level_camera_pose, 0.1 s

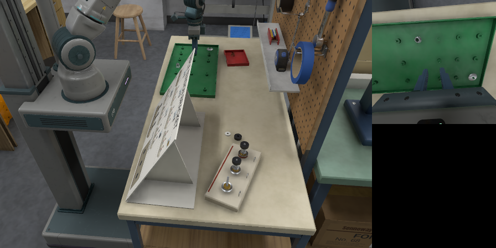R 32 649 1239, 2 100 1, 9 -2 100, 28. Base. Camera 1546, -1 66 75, 100 1 0
R508662560502600501509498600028 B500500500

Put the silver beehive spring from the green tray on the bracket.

R499664556501600501524499597028
